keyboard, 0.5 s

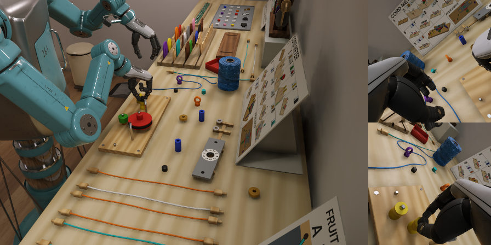R -156 579 950, 0 100 0, 93 0 38, 3, tips 16 33 123, 18 59 125, 6 45 63. L -149 480 1088, 0 100 0, -99 0 12, 32, tips 15 -23 124, 22 -70 125, 4 -71 125. Base. Camera 643, -1 59 81, 100 1 0

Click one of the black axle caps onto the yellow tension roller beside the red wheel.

R> f1 x3 L> x1
